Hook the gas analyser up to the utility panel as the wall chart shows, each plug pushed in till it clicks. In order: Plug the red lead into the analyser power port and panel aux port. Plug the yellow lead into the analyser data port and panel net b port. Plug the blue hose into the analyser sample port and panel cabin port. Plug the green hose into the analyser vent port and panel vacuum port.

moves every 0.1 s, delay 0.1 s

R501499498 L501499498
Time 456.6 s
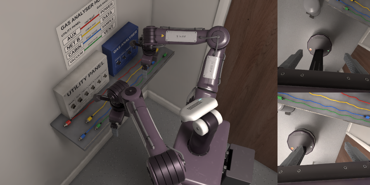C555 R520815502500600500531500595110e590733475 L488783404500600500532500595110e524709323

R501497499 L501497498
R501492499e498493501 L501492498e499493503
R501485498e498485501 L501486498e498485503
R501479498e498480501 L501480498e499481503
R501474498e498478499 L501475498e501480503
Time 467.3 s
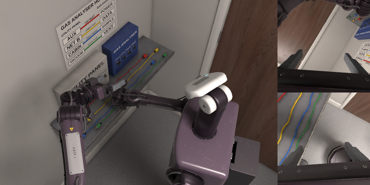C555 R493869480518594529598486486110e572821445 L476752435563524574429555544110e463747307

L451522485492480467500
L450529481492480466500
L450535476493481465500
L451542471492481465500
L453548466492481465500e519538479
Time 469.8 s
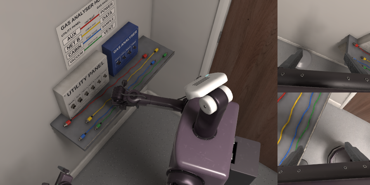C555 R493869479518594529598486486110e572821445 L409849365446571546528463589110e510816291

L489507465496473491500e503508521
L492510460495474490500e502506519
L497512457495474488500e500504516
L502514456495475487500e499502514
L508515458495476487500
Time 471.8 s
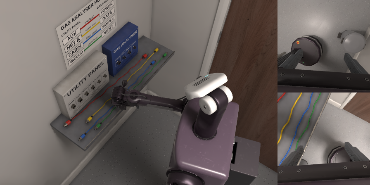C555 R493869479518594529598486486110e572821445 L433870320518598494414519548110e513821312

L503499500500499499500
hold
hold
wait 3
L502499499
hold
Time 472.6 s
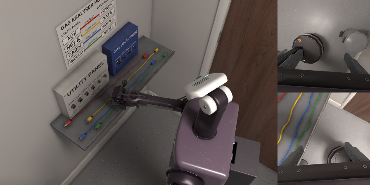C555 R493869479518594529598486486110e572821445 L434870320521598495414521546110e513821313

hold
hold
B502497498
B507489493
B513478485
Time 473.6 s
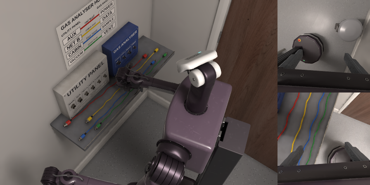C555 R500869513521594527596486475110e575821468 L425870361520598492419521555110e504821341

B529452467
B525457471
B521464476
B516474482
B509485489
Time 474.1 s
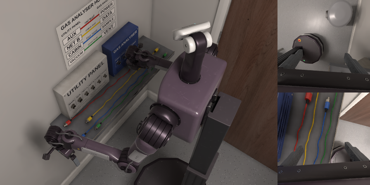C555 R513869548524594524593486465110e583821495 L422870405519598490426521564110e497821378

hold
hold
B501500500
B502498499
B502496498
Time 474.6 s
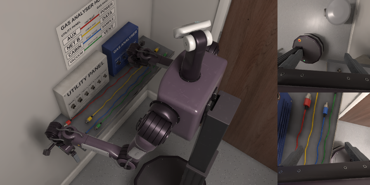C555 R515868550524594524592486464110e584821500 L421870408519598490427521565110e496821384

B503495497
L502498501 B504495496
B504495496
B503494496
B504493496
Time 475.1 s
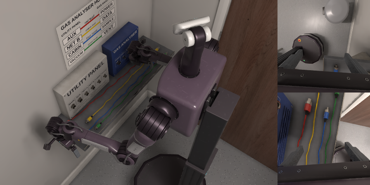C555 R517869555524594524592486462110e585821503 L421870415519598490428521566110e496821388

B505493495
B505492495
B505492494
B505492494
B505491494
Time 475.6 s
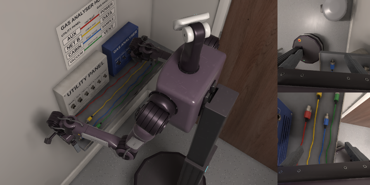C555 R519869561525594523591486461110e586821507 L421870422519598489429521567110e495821394

B505491494
B506491494
B506491494
B505491494
B505492494
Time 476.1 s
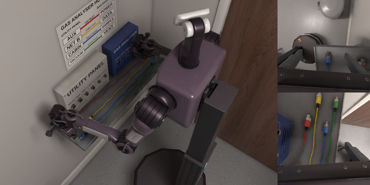C555 R523869568525594522590486458110e589821513 L421870433518598489431521569110e495821403

B505492495
B505492495
B505493495
B504493495
B504494496
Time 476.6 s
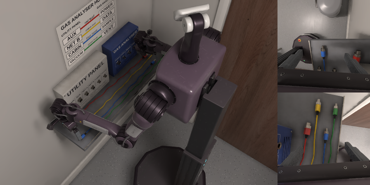C555 R526869574526594522589486457110e591821517 L422870440518598489432521570110e495821408

B504494496
B503495496
B502496497
B502497498
B502497498
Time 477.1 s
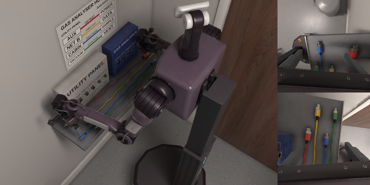C555 R528869578526594522588486455110e592821520 L422870445518598488433521571110e495821412

hold
hold
hold
B501499499
B501498499
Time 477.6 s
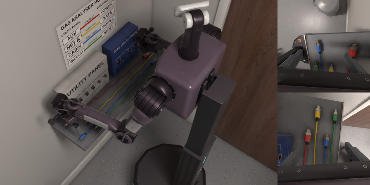C555 R528868578526594522588486455110e593821521 L422870446518598488433521572110e494821414

B502497498
B502497498
B502497498
B502496497
B503496497
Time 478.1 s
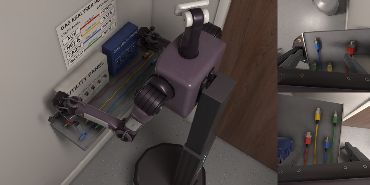C555 R530869581526594521588486454110e593821522 L422870449518598488434521572110e494821416

B503496497
B502496498
B502496498
B502497498
hold
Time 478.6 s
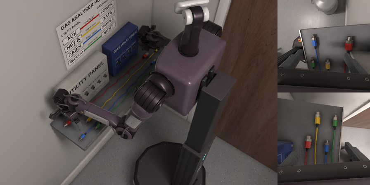C555 R531869584526594521587486454110e594821525 L423870453518598488435521573110e494821419

B501499499
hold
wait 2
L501499500500500500500
hold
hold
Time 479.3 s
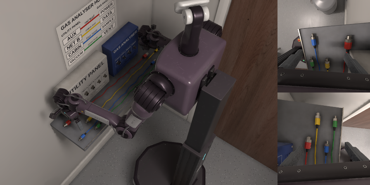C555 R531869584527594521587486453110e594821525 L423870454517598489434520573110e495821420

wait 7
L501499499500500500500
hold
hold
hold
hold
R500499499500500501460 L501500499501500500460
R500500499500500501460 L500500499501500501460
R500500499501500502460 L500499499502500502460
R500500500501501503500 L500499498504500502460
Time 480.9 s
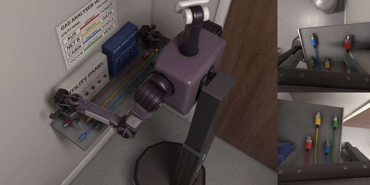C555 R531869584525594521587487453108e595821525 L423870454517598490434519573096e496822420

R500501500501501504460 L500500498505499503460
R499502500501501504460 L500500498506499503460
R498502500501501505460 L499500499506500504460
R497503500502501505471 L499501498506500504500
R498503500502501505500 L499502499507499503500
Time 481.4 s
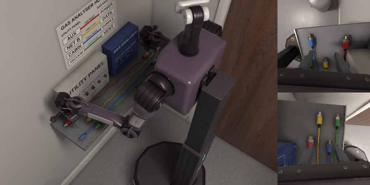C555 R530870584518596523587495451037e596822522 L422870453511599501433507574040e502823422

R498503500502501505500 L499502499506499503500
R497503500501501505500 L499501499506500503500
R497503500501501505500 L499502499506500503500
R497504500501501504500 L499503501505500503500
R498504501502501504500 L497503502505499502500
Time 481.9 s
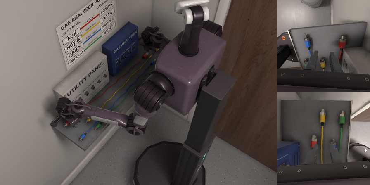C555 R529872585511596525586504450030e597822519 L421872453506599512433495574030e506823425

R498504501502501504500 L496503504505499502500
R497504501501501503500 L495504506505500502500
R496504501501501503500 L494505505505500502500
R496504501501501503500 L493506505505500501500
R497505501501500503500 L494506505503500501500
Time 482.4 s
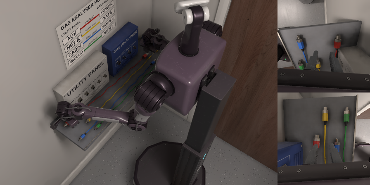C555 R526875586504596528585511448030e597823517 L418875456503597523432485572030e506822432

R497504502501500502500 L493505505502500501500
R497504502501501502500 L494506504502499501500
R496504502501501503500 L493505504
R496506501 L494505505501500500500
R496506501500501502500 L493505505501500500500
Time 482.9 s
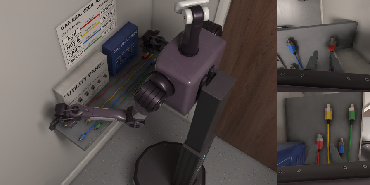C555 R524878587501596529584516447030e596823516 L414878459502596526432482571030e504821434

R495506502501501502500 L493505504501499500500
R496506501 L493504503
R497505501500500501500 L494503503
R496503501 L496503502
R497502500501500501500 L497504502
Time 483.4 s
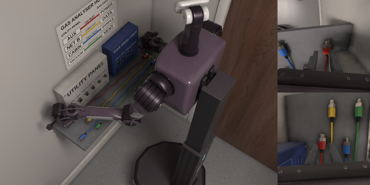C555 R521882589499595530582518446030e593823516 L410881462502596527431481570030e499819435

R498502500 L497503502
L498501501
R500500500
hold
hold
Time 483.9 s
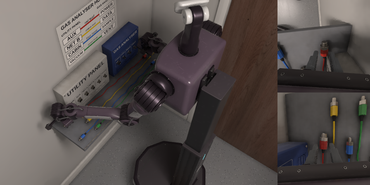C555 R520883589498595531582519447030e593823517 L409882463502596527431481570030e497819435

hold
hold
hold
R502500500
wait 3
L500500500
R500501500 L500501500501499500500
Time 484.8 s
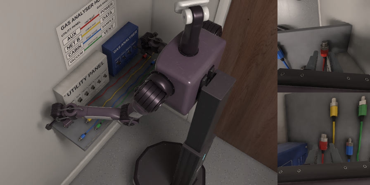C555 R521883589498595531582519447030e593823517 L409883463502596527431481570030e497819435

R500503501 L500503500
R500504501 L500504501
R500505501500501500500 L500505502
R500506500 L500505501500499500500
R500506500 L500505501
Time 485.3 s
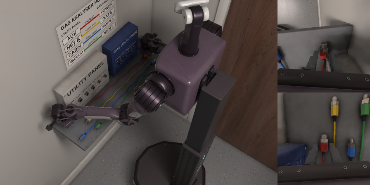C555 R520886590498595531582519446030e592823517 L408885464502596528430481569030e496819436

R500505501499500501500 L501505501
R501504501 L501505501
R501503501 L501504501500499501500
R501502500 L500502500
L501501500
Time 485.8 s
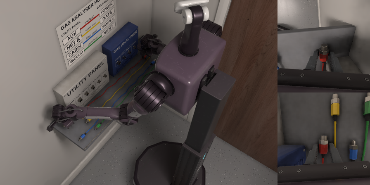C555 R520888591498595530582519446030e591823517 L408888464501596528430481568030e496818436

hold
hold
R501501499500500500470 L501500500500500500470
hold
hold
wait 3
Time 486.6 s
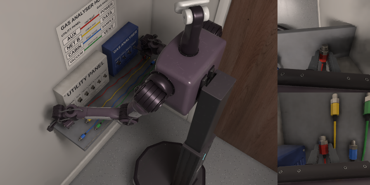C555 R520888590498595530582519446022e591823517 L408888464501596528430480568022e496818436

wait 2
L501499499
L503498498
L505497497500499499500
L506497496500498499500
L508497494499497499500
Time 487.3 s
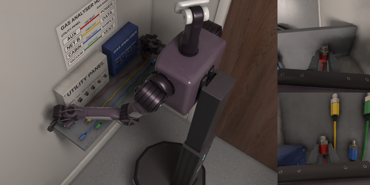C555 R520888590498595530582519446021e591823517 L409888464501596528429481568022e497819436

L510498493499497499500
L510498493498497498500
L510499493497497496500
L510500492497497496500
L510500492497498496500
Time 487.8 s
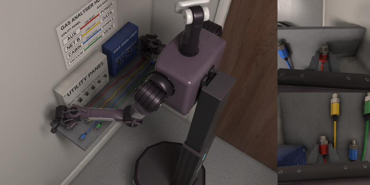C555 R520888590498595530582519446021e591823517 L414887460503597525425486564022e501820434

L511499493497498496500
L510499494497498496500
L509500494497498496500
L508501494498498497500
L506501495499499498500
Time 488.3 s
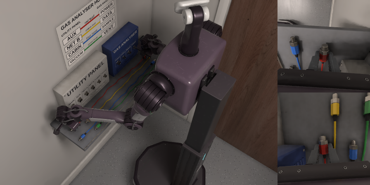C555 R520888590498595530582519446021e591823517 L419887456509598519421496561022e502821431

L505501496499500498500
L503501498499500498500
L502501499499499499515
L501500499500500500509
hold
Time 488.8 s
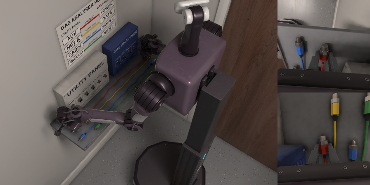C555 R520888590498595530582519446021e591823517 L421888455513598517420500560022e502822430

L501500500500500500500
hold
L501499499
hold
hold
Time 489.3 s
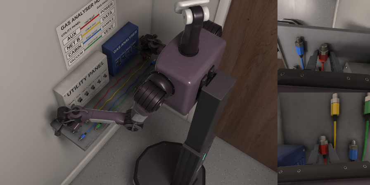C555 R520888590498595530582519446021e591823517 L421888455513598517420500560031e502822430

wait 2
L501500500499500501500
L501500501498500502500
L501499500496500503500
L501499499493500505500
L500500499491500506500
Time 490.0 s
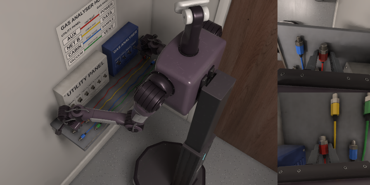C555 R520888590498595530582519446021e591823517 L421888455510599514420500561031e503822428

L501500499490500507500
L500500500490500508500
L501500501490500507500
L500500500490500507500
L500500500491500507500
